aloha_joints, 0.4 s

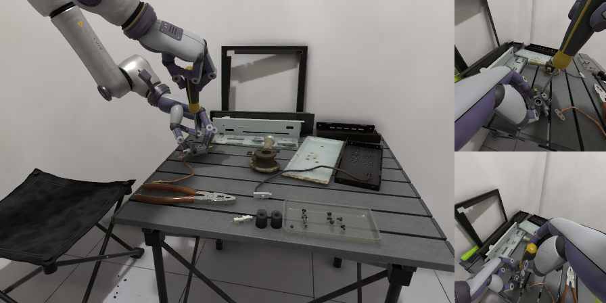R joints -29 74 91 71 -49 4, 569 24 190, 40 33 -86, 64 -77 0, 19, tips 13 33 137, 24 68 138, 5 68 138, -11 28 71. L joints 17 95 62 -112 -35 83, 601 62 23, -30 -55 -78, -88 48 0, 30, tips 17 -29 136, 24 -73 137, 5 -79 137, -11 -28 70. Camera 145 -487 320, 66 63 -40, 69 -72 -1
[0.297, 1.651, 1.076, -1.946, -0.607, 1.445, 0.29, 0.017, -0.029, 0.136, 0.024, -0.073, 0.137, 0.005, -0.079, 0.137, -0.011, -0.028, 0.070, -0.509, 1.291, 1.587, 1.242, -0.856, 0.066, 0.18, 0.013, 0.033, 0.137, 0.024, 0.068, 0.138, 0.005, 0.068, 0.138, -0.011, 0.028, 0.071]

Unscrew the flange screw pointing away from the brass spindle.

[0.298, 1.661, 1.070, -1.946, -0.604, 1.442, 0.14, 0.013, -0.048, 0.130, 0.025, -0.069, 0.136, 0.004, -0.063, 0.131, -0.011, -0.028, 0.071, -0.519, 1.322, 1.401, 1.577, -0.923, -0.147, 0.04, 0.016, 0.049, 0.132, 0.024, 0.062, 0.137, 0.005, 0.058, 0.133, -0.011, 0.028, 0.071]
